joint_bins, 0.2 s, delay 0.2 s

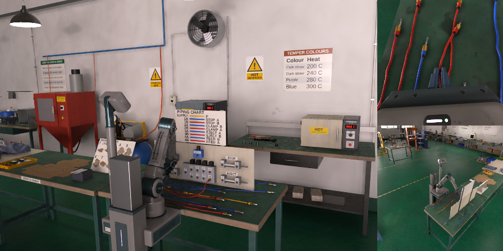R joints 1 27 19 125 40 35 -121, 422 220 853, -12 49 -87, 97 24 0, 5. Torso joints 455. Base. Camera -1316 -1062 1625, 85 50 -16, 50 -87 -3

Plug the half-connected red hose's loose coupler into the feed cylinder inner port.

128 128 128 128 128 128 127 0 128 128 128 128
